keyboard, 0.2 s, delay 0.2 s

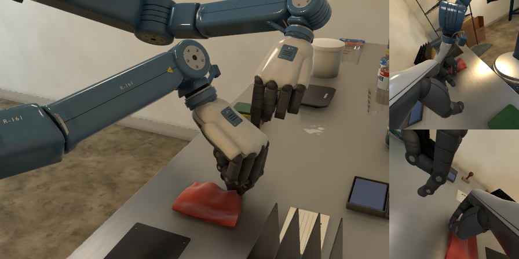R 86 512 765, -3 100 1, 84 3 -54, 0, tips 22 57 174, 24 74 175, 10 63 90, -14 58 81, -31 59 73. L 151 428 911, -15 99 5, 41 2 91, 34, tips 21 -28 177, 21 -105 179, 9 -62 106, -14 -57 94, -30 -55 85. Camera 530, 0 44 90, 100 1 0

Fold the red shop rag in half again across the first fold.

R> r11 z4 thumb 0 -10 1 index -1 10 1 middle -1 -1 8 ring 0 -1 7 little 2 -4 6 L> x1
